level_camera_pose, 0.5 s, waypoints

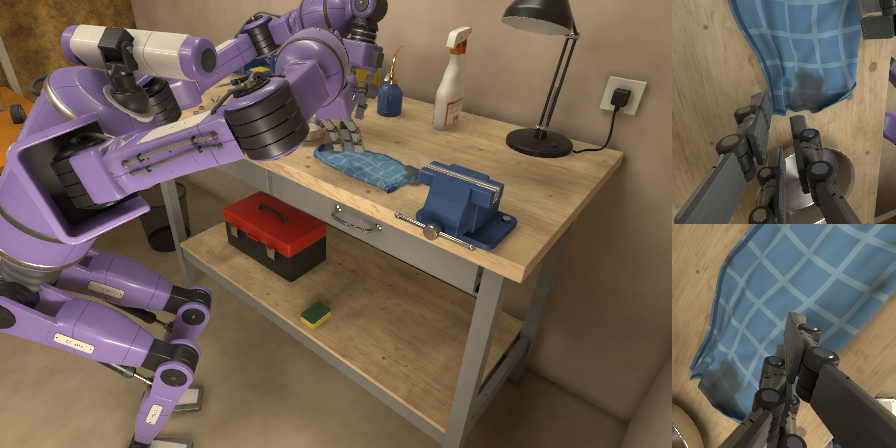R 30 435 1003, 22 94 26, -33 33 -89, 0. L 34 396 1146, -19 96 -21, -57 -28 -77, 13. Camera 1397, 0 55 84, 100 0 0
R508609501522594526467533411000 L509599536481596479443472423013

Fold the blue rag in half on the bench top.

R499613507529590532442543430000
